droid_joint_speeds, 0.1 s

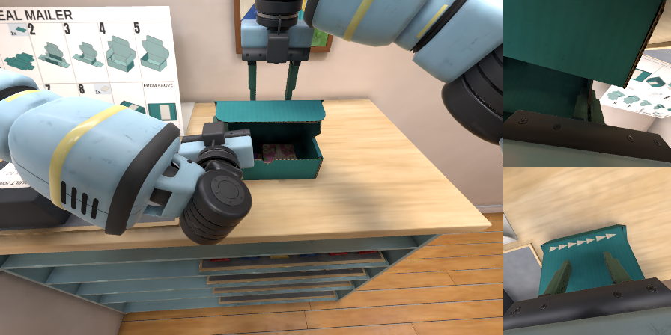R joints 140 9 -80 60 95 -107 54, 613 -62 998, 4 0 -100, -3 -100 -1, 60. L joints 147 13 -118 123 -162 101 125, 575 42 962, 100 4 -6, -4 100 -7, 2. Torso joints 280. Base. Head -3 46. Camera 232 -4 1182, 70 -4 -72, -5 -100 0

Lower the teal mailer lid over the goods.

[-0.03, -0.03, -0.01, -0.02, -0.02, 0.03, 0.00, 0.45, 0.00, 0.00, 0.00, 0.00, 0.00, 0.00, 0.00, 1.00, 0.000, 0.000, 0.000, 0.00, 0.00, 0.00]
